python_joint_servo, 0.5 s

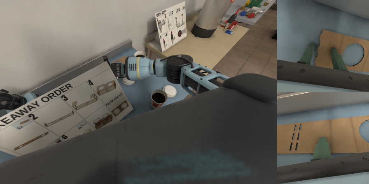R joints 92 9 -96 65 -144 34 52, 668 51 18, 64 41 -64, 54 -84 0, 0. L joints 116 63 -121 92 -99 49 58, 536 438 17, 28 1 -96, 39 -92 11, 44. Torso joints 445. Base. Head -19 59. Camera 152 -24 523, 49 -17 -86, -33 -94 0
right.servo_j([1.605, 0.149, -1.673, 1.135, -2.506, 0.586, 0.909])
right.gripper.move(0.000)
left.servo_j([2.030, 1.101, -2.120, 1.601, -1.733, 0.847, 1.006])
left.gripper.move(0.044)
torso.move(0.445)
base.move(0.000, 0.000, 0.000)
head.move(-0.339, 1.028)

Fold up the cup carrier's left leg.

right.servo_j([1.606, 0.142, -1.685, 1.113, -2.470, 0.584, 0.885])
left.servo_j([2.027, 1.080, -2.110, 1.594, -1.723, 0.849, 1.016])
torso.move(0.444)
head.move(-0.338, 1.028)
